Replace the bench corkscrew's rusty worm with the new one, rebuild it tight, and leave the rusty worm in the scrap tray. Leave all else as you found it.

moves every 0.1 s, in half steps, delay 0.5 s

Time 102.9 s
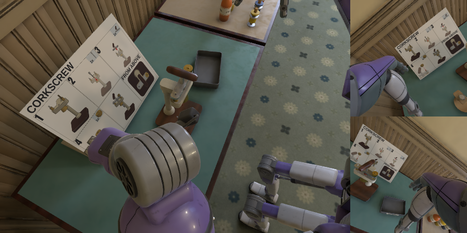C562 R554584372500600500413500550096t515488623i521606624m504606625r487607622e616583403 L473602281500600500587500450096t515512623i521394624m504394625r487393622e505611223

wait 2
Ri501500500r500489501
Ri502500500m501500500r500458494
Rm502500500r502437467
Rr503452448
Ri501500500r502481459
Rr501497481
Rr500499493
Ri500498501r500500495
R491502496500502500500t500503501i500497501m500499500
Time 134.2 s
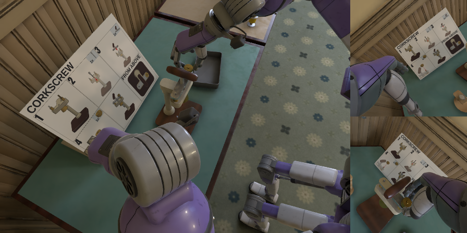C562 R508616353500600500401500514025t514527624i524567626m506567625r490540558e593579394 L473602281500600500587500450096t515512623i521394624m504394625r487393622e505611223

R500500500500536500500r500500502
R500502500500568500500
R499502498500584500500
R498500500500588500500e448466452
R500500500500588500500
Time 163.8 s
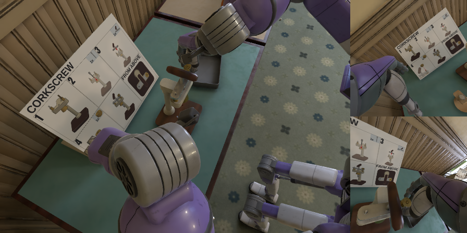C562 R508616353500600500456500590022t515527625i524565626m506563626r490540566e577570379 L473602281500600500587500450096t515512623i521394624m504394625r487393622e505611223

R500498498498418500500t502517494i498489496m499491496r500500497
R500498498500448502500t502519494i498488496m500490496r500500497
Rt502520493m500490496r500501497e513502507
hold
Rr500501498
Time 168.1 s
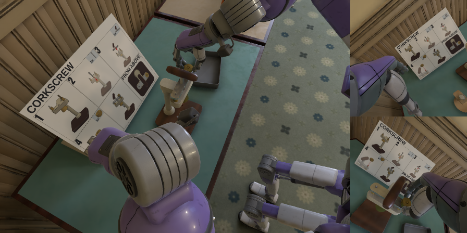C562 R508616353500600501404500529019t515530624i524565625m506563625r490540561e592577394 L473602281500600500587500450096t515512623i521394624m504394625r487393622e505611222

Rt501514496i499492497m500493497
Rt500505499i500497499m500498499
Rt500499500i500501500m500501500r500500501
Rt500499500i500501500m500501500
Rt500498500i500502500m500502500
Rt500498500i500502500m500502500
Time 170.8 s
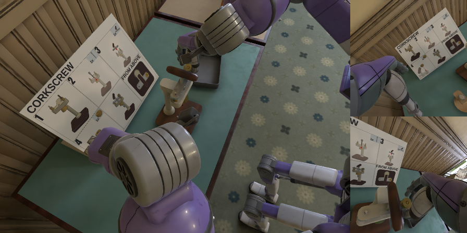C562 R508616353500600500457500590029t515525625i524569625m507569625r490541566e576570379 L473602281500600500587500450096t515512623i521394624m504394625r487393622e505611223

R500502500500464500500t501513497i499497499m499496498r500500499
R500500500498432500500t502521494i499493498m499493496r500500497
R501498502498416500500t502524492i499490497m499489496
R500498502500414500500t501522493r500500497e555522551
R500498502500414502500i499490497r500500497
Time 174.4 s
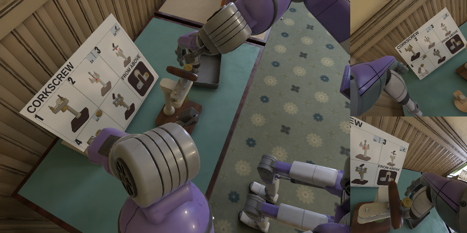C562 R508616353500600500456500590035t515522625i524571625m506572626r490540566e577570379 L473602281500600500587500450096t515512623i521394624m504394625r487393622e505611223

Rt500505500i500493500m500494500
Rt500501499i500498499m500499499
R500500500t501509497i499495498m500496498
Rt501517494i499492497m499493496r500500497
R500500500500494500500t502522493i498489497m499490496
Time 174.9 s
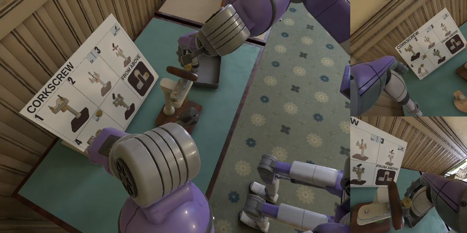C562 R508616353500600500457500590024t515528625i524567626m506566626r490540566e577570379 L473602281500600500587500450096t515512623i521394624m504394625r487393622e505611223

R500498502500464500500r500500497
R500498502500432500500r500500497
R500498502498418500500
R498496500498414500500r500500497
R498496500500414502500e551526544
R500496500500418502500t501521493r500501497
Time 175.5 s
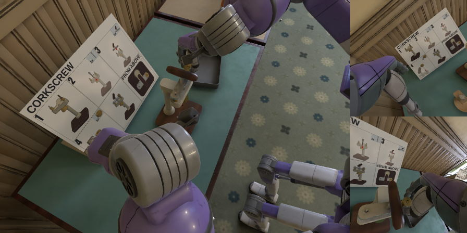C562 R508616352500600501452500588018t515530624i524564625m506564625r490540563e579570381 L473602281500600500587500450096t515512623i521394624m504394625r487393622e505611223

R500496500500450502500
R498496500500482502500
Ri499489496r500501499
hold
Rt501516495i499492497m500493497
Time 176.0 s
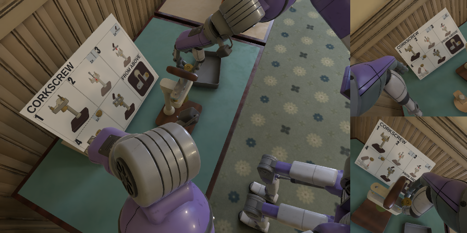C562 R508616353500600501404500529018t515530624i523564626m506563625r490540559e592577393 L473602281500600500587500450096t515512623i521394624m504394625r487393622e505611223

Rt500505499i499498500m500498500
Rt500499500i499501500m500501500r500499501
Rt500499500i500502500m500501500
R500498500t500499500i500502500m500502500
Rt501499499i500503500m500502499
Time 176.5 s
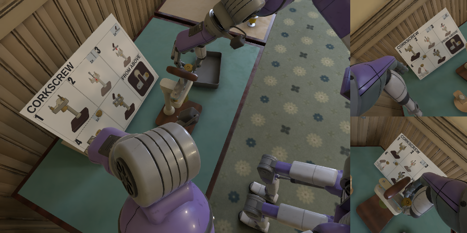C562 R508616353500600501401499514018t515530624i524564625m506563625r490542556e593578394 L473602281500600500587500450096t515512623i521394624m504394625r487393622e505611223

Rt501495499i500505500m500505499r500500501
Rt500495500i500505500m500505500r500499505
Ri500503500r500499506
Rm501502501r500500506
R500502500500506498500
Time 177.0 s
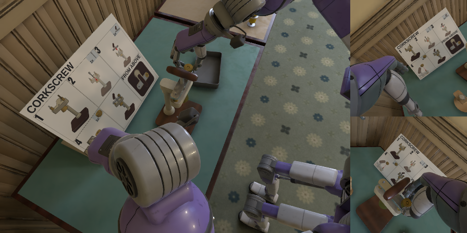C562 R508615353499600500401499514024t515527624i523567625m506566625r490541557e593578394 L473602281500600500587500450096t515512623i521394624m504394625r487393622e505611223

R500502500499536498500r500500502
R500502502498568500500
R500500500500582500500r500500501
R502500499502586500500
R500500498502588500500e446468445
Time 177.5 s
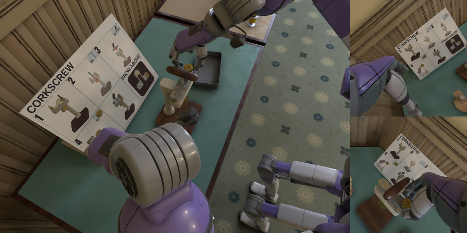C562 R508616353500600501401500516034t515522624i523571625m506571626r490540565e592578394 L473602281500600500587500450096t515512623i521394624m504394625r487393622e505611223

R500502500502580500500
R500500500502550500500
R500500500500518498500
hold
R500500500t500503500i500497500m500496500
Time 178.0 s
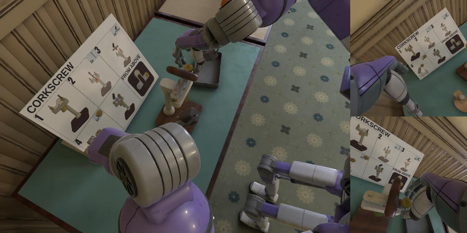C562 R508616353500600499438500578034t515522624i523571625m507571626r490540566e581571384 L473602281500600500587500450096t515512623i521394624m504394625r487393622e505611223

Rt500506500i500495500m500494500
Ri500495500m500494500
Rt500505500i500495500m500494500
Rt500505500i500495500m500494500
Rt500499500i500495500m500499500
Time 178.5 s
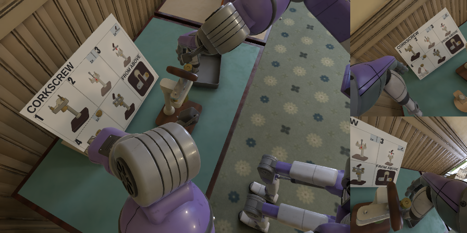C562 R508616353500600500457500590033t515522624i523571625m507570626r490540566e577569379 L473602281500600500587500450096t515512623i521394624m504394625r487393622e505611222

Rt500505498i500498499m500497498
Rt501514496i499495498m499493497r500500498
Rt502520494i499492497m499491496r500500497
Rr500500497
R500500500500496500500i499491497m500491496r500500497
R500498500500464500500r500500497
R500498500500432500500t501518495r500500497
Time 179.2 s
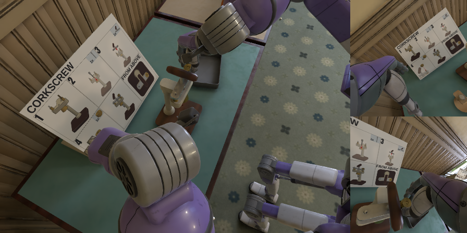C562 R508616353500600500456500590020t515528624i524564625m506563625r490540565e577569379 L473602281500600500587500450096t515512623i521394624m504394625r487393622e505611222

R500498500500418500500
R500496498500414500500r500501497
R500496498498412500500t501520493i498490497m499490496
R500496498498418501500t502521493r500501498
R502496499500448502500r500501498
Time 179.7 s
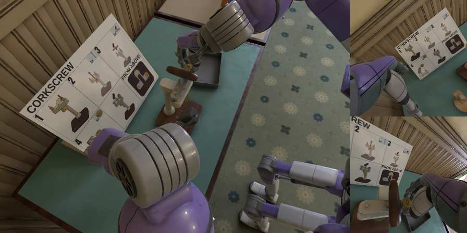C562 R508616353500600500435500576019t515529624i524563625m506562625r490540560e581571384 L473602281500600500587500450096t515512623i521394624m504394625r487393622e505611222

hold
hold
hold
Rt501515496i499491498m500492497r500501500
Rt500505499i499497499m500497499r500501500
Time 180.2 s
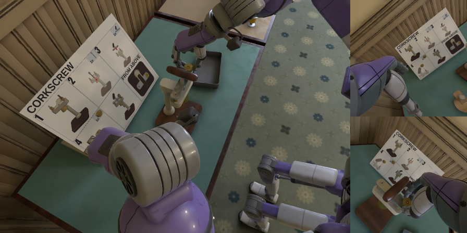C562 R508616353500600500401500515018t515530624i524564625m505562625r490542557e593578394 L473602282500600500587500450096t515512623i521394624m504394625r487393622e505611222

Rt500499500i500501500m500501500r500499500
Rt500499500i500501500m500501500r500499500
Rt500498500i500502500m500501500
Rt500498500i500502500m500502500
Rt500495500i500505500m500506499r500500502
Rm501507499r500499505
Rm501505499r500499505
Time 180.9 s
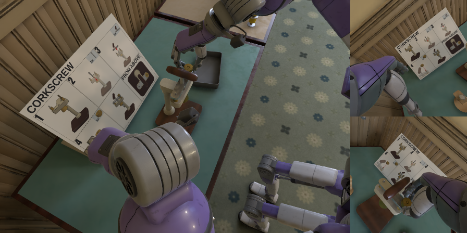C562 R508615353500600500401500514022t515528624i524566626m505565626r490542556e593578394 L473602281500600500587500450096t515512623i521394624m504394625r487393622e505611222

Rm501501500r500499506
R500500500500506500500t500499500r500499505
R500502500500536500500e487480486
R500502500500568500500r500500502
R498500500500584500500
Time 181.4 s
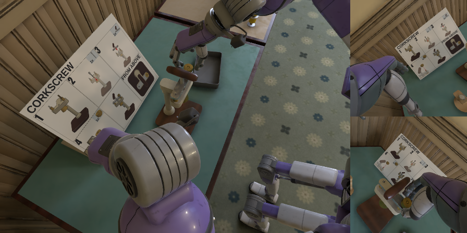C562 R508615353500600500401500515033t515523624i524571626m506572625r490541560e593578394 L473602281500600500587500450096t515512623i521394624m504394625r487393622e505611222

R498500500500588500500
R498502500500588500500
R498502500502582500500
R500502498502548499500
R500500498500518498500
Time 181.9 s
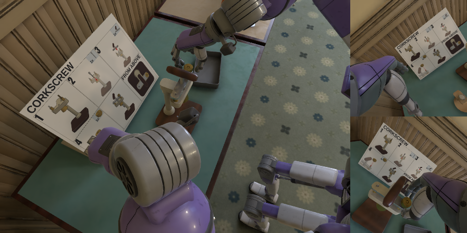C562 R508615353500600500416500554034t515523624i524571626m507571625r490540566e587573389 L473602281500600500587500450096t515512623i521394624m504394625r487393622e505611222

hold
R500500500t500503500i500496500m500497500
Rt500505500i500494500m500495500
Ri500493500m500495500
Rt500504500i500493500m500495500
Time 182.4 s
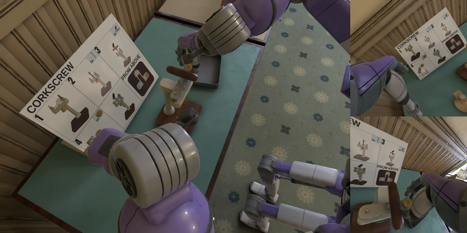C562 R508616353500600500457500590034t515523624i524571626m507571625r490540566e576570379 L473602281500600500587500450096t515512623i521394624m504394625r487393622e505611222

Rt500504500i500498500m500495500
Rt500501500m500494500
Rt501507498i499493498m500497498
Rt501513496i498490497m499495497r500500497
R500502500500494500500t502517495i498488497m499493496
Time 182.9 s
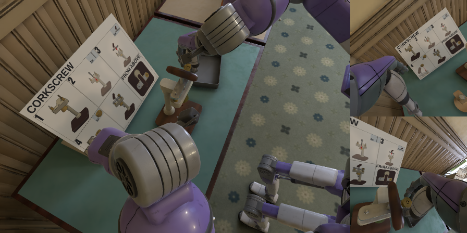C562 R508616353500600500457500590022t515528625i525565626m507565626r490540566e576570379 L473602281500600500587500450096t515512623i521394624m504394625r487393622e505611222

R500500500500462500500t501514496i498490497m500494497r500500497e525498523
R500498500500430500500m500494498r500500497
R502498500500416500500
R500498500500416500500t502515496i498490497r500500497
R500498500498414500500t502517495i498489496m500493497r500500497
R502498500498418501500t502519494i498488496m500492497
R500498500500450502500t502520494r500501498
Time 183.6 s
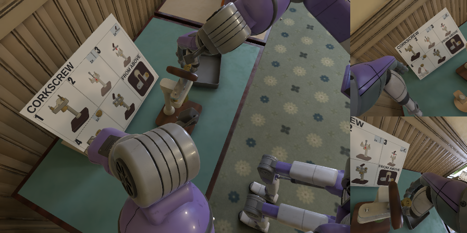C562 R508616353500600500440500580019t515529624i524563626m506564625r490540562e581571384 L473602281500600500587500450096t515512623i521394624m504394625r487393622e505611222

Ri498487496
hold
Rr499501499
Rt502515495i498491497m500494497
Rt501505499i499497499m500498499r501500500
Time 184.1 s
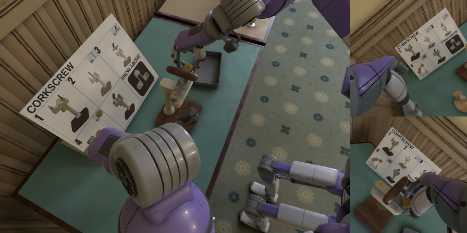C562 R508616353500600500402500518019t515529624i524563626m506563625r490541558e592578394 L473602281500600500587500450096t515512623i521394624m504394625r487393622e505611222

Rt500499500i500501500m500501500r501499501
Rt500499500i500501500m500501500
Rt500499500i500502500m500502500
Rt500498500i500502500m500502500
Rt500495500i500507500m500506500r500500501
Rt501495500r500499505
Rt501497500r500499506
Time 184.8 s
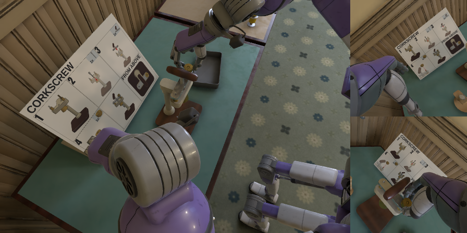C562 R508615353500600500401500515023t514527624i524565626m506565625r491541557e592578394 L473602281500600500587500450096t515512623i521394624m504394625r487393622e505611222

Rr499499506
R502500500500506500500i500500499
R502502500500536500500r500500502
R500502498500568500500e468468469
R499500498500582500500
R498500500500586500500r500500501
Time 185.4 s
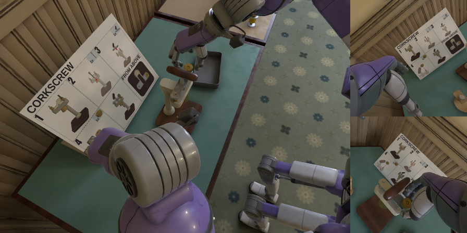C562 R508615353500600500401500515034t515522624i524572626m506571625r490540563e592578394 L473602281500600500587500450096t515512623i521394624m504394625r487393622e505611222

R500500500500586500500
R502502500502582500500
R500500500502552500500
hold
R502500500500504498500
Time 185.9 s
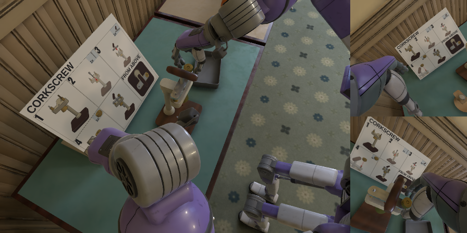C562 R508616353500600500425500567035t515522624i524572625m506571625r490540566e584572386 L473602281500600500587500450096t515512623i521394624m504394625r487393622e505611223

Rt500503500i500498500m500497500
Rt500505500i500496500m500495500
R498500500m500495500
Rt500504500i500496500m500495500
Rt500504500i500496500m500495500
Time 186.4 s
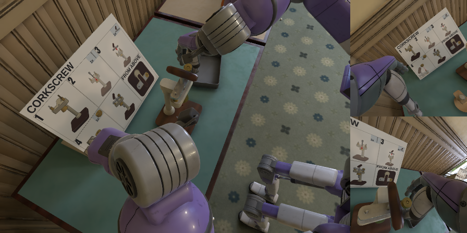C562 R509616353500600500457500590035t515522624i524572625m506571625r490540566e577570379 L473602281500600500587500450096t515512623i521394624m504394625r487393622e505611223

Rt500504500i500496500m500495500
R500500500500494500500t500499500i500496500m500501500
R500500500500462500500t500507498i499498499m500496498r500500499
R500498500500430500500t501516495i498495498m500493496r500500497
R502498500500418500500t502519494i498493498m500490496e555514551
